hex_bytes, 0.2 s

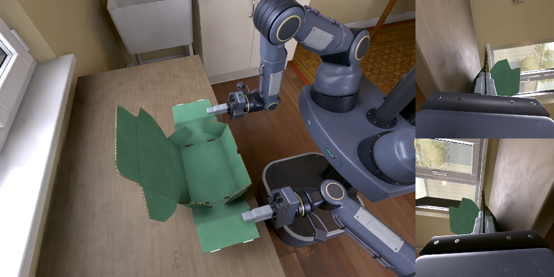R -21 550 520, -97 0 -24, -5 98 21, 2. L 72 550 151, -97 -1 -25, -5 -98 21, 2. Base. Camera 612, -4 81 59, 100 5 0

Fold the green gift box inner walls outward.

8098258058027FD9B6F957FE7DE80B81780063CF95800800800
